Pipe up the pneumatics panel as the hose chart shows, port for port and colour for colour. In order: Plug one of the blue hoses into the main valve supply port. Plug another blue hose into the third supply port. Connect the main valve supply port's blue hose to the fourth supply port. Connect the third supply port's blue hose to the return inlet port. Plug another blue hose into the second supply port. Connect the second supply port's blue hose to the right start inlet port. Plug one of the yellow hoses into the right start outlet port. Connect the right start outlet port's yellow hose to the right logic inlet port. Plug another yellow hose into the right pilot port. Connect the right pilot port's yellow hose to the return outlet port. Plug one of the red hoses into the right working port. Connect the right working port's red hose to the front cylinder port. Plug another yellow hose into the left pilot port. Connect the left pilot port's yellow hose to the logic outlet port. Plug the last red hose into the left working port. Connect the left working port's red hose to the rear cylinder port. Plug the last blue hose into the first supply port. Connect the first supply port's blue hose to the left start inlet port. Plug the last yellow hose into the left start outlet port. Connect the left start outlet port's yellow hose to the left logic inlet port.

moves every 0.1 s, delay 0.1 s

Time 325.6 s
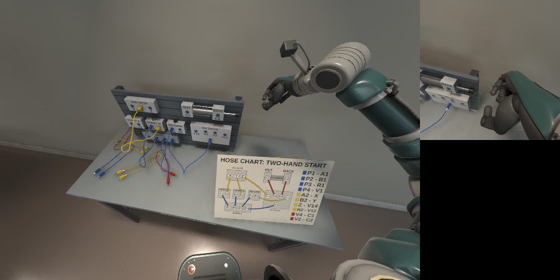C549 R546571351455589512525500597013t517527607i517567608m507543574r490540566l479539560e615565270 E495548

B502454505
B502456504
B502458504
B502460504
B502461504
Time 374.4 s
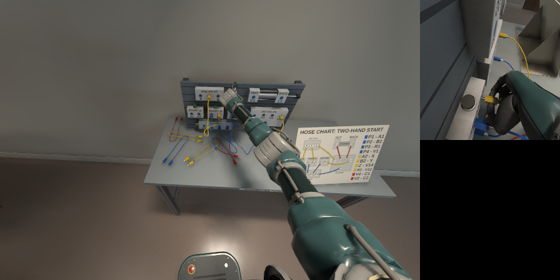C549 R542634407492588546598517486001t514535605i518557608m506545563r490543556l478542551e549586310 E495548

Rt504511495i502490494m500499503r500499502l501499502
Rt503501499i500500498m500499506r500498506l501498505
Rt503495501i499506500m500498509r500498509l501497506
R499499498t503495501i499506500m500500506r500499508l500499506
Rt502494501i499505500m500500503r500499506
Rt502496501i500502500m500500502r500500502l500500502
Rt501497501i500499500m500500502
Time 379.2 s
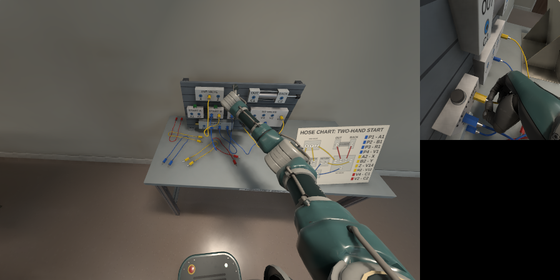C549 R542634402487588545599516495000t518538606i519553609m507544566r490542558l479541553e558591306 E495548

Rt500503496i501498495m500499503r500500502l501499502
Rt499493500i499510498m500500505r500499504l501498506
Rt499489502i499514500m500500504
Rt499488503i498514501m500500502
Rt499494501i499506501m500500502r500500502l500500502
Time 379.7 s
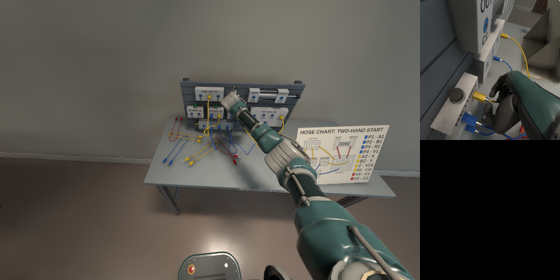C549 R542634402487589545599516496009t518530607i518563608m507544570r490541562l479539558e558591306 E495548

Rt500499499m500499504
Rr500500502
Rr499500502
hold
R499495496r500499501
R499489493
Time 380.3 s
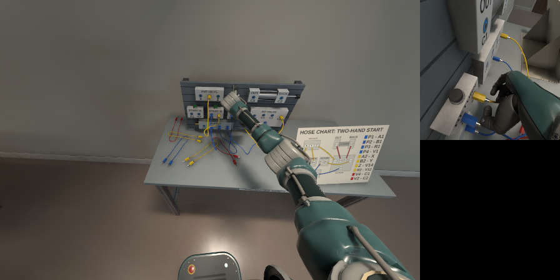C549 R542634402487589545599516495013t518527606i517567608m507543574r490541565l479539560e558591306 E495548

R499482489
R498477486
R499481488
R499491493
hold
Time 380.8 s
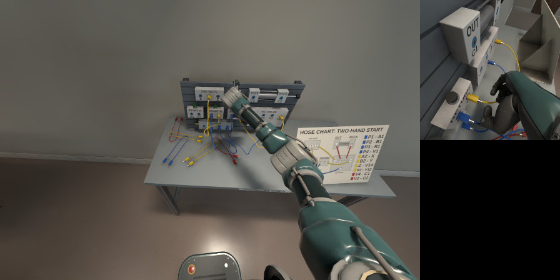C549 R542625397487588545599517495012t518527606i517567608m507543574r490540566l479539560e563591305 E495548

hold
R499499497
R498497484500498500500
R498496469500497500500e523509487
R498495456500495500500e532511481
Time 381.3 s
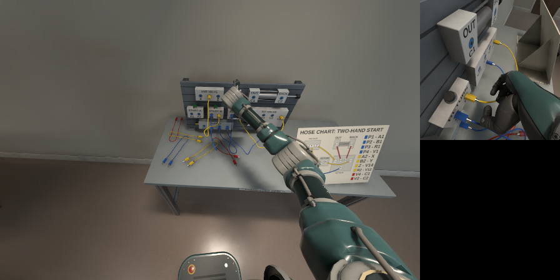C549 R542625393487589544599516497012t518527606i517567608m507543574r490540566l479539560e568593302 E495548

R497496450500492500500e534512477
R497498450500486500500e537511473
R497500455500480500500e538507471
R497503462499474500500e539501470
R498504469499471500500e538496470
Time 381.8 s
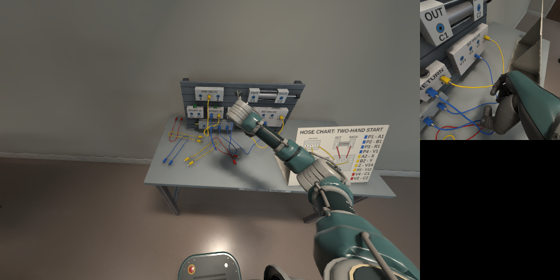C549 R541624371478588542597516516013t518527606i517567608m507543574r490540566l479539560e584598291 E495548

R498505475500472500500e535493472
R498504480500474500500
R498503485500478500500
R499502490500482500500
R499501494500489500500
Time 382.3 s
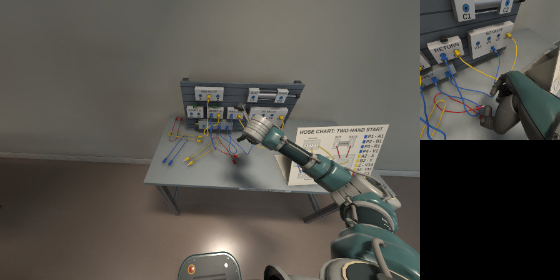C549 R539626358461589525577516562013t518527606i517567608m507543574r490540566l479539560e602594277 E495548

hold
hold
hold
hold
hold
B502509492
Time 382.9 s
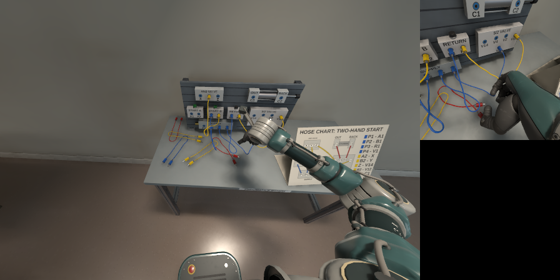C549 R539627357460589523573516566013t518527606i517567608m507543574r490540566l479539560e603593276 E495548

B505523478
R497499499500500500500 B508539463
B510550455
B511554453
B510549456
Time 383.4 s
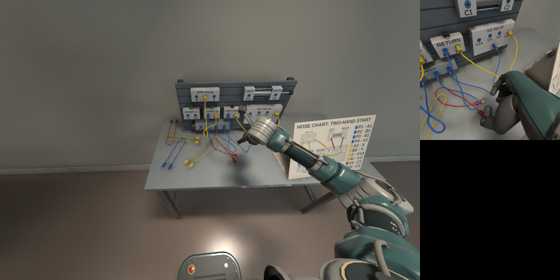C549 R538626358459589523573516566013t518527606i517567608m507543574r490540566l479539560e602593277 E495548

B508538465
B505522479
hold
hold
hold
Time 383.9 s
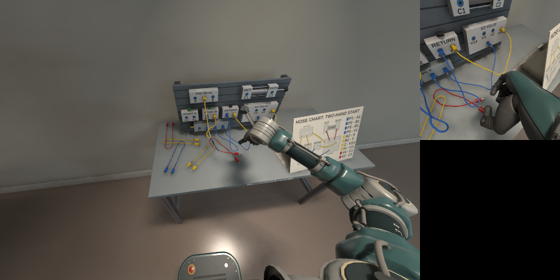C549 R540627357459588523573517566013t518527606i517567608m507543574r490540566l479539560e603593275 E495548

hold
hold
hold
hold
hold
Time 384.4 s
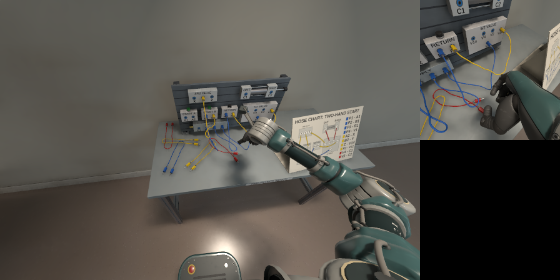C549 R539627357459589523573517566013t518527606i517567608m507543574r490540566l479539560e603593276 E495548

R499499499
Re495511497
Re489524494
Re484532491
Re480533491
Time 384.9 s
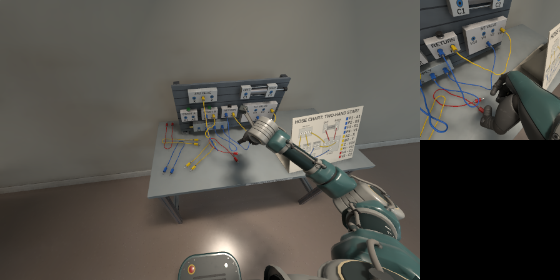C549 R539626358459588522573517566013t518527606i517567608m507543574r490540566l479539560e598601274 E495548

Re477532491
Re474532491
Re471532492
Re468531492
R499500499e466528493
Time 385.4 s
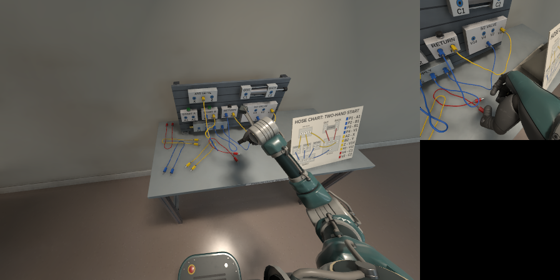C549 R539626358459588522573517566013t518527606i517567608m507543574r490540566l479539560e584618270 E495548

Re469523494
R499500499
hold
hold
hold
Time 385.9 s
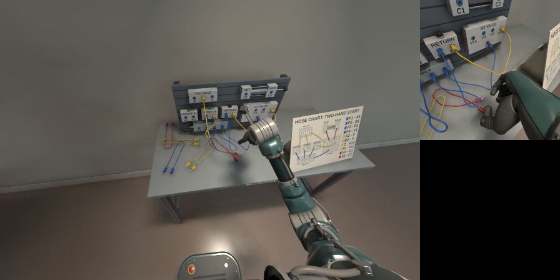C549 R539627357459589522573517566013t518527606i517567608m507543574r490540566l479539560e576624268 E495548

hold
R499506498502503498500
R500515497503507496500
R500529495504508495500
R500540495503508495500
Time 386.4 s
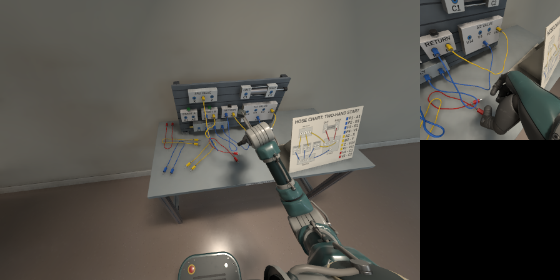C549 R540631357464589527578512562013t518527606i517567608m507543574r490540566l479539560e576625267 E495548

R500547495503508495500
R500547495503508496500
R500544495503507496500
R500538496502506496500
R499532497502505497500
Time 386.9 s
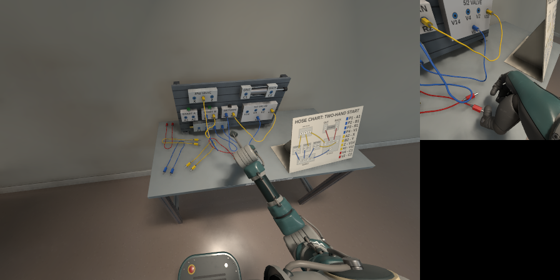C549 R541656355476590536586502551013t518527606i517567608m507543574r490540566l479539560e570632254 E495548

R499526498502504498500e496503494
R499515498501502498500
hold
hold
hold
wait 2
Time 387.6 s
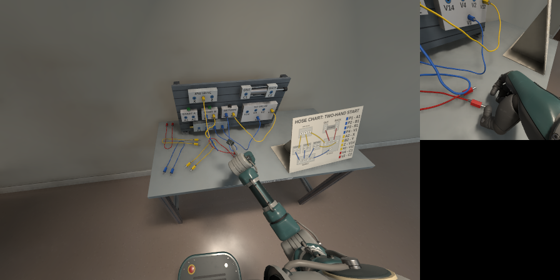C549 R541664355480590538588499548013t518527606i517567608m507543574r490540566l479539560e569633252 E495548

R500499500
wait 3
R494507509
R490515517
R489520518500499500500
R492520512
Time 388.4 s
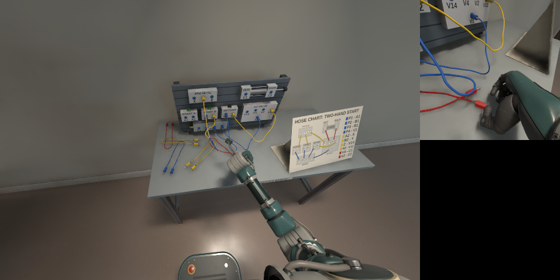C549 R538668360480590538588499548013t518527606i517567608m507543574r490540566l479539560e565633257 E495548

R496518505
R499514501
R500508499
hold
R498503499m499501503
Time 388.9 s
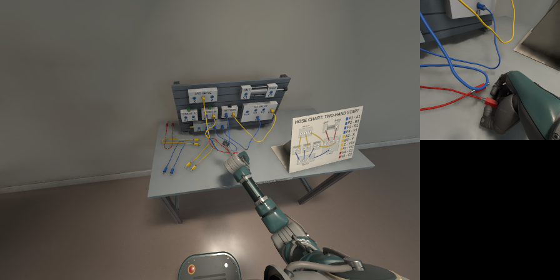C549 R537674363479590538587499549012t518527606i517567608m507543572r490540566l479539560e563634257 E495548

hold
hold
hold
Rt500502500i500498500
Rt500504500i501495500
hold
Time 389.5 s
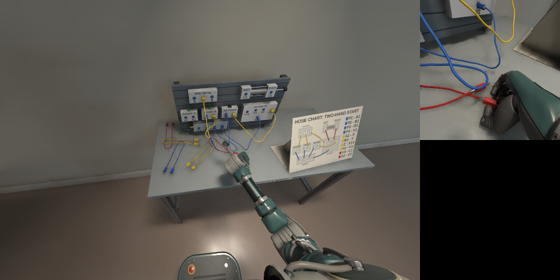C549 R537675363479590538587499549012t518528606i517566607m506544575r490540566l479539560e563634258 E495548

Rt499500500i500495500
Rt499498501i500496501
Ri500496501
Ri500496501
Ri500495500
